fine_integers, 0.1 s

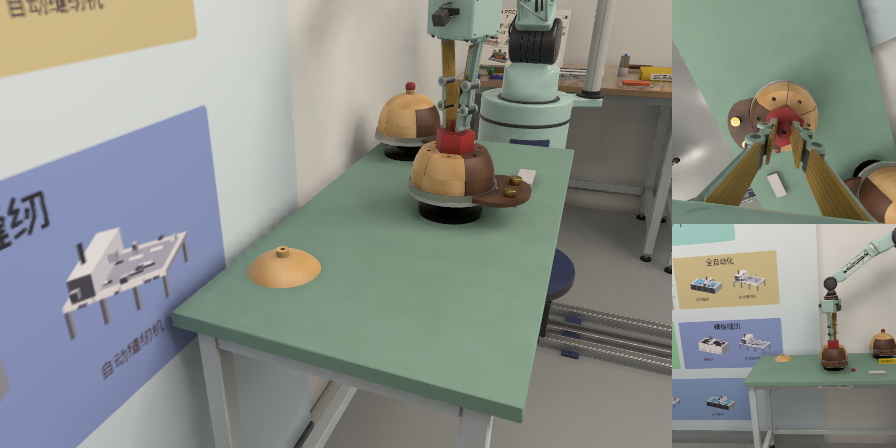R 769 -293 213, -1 0 -100, -74 -68 1, 25. Base. Camera 1923 -396 512, -90 -12 -43, -12 99 -2
76851,-29348,21288,28719,-12642,-184,2488,0,0,0

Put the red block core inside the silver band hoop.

76851,-29349,19188,28742,-12649,-117,0,2,3,1
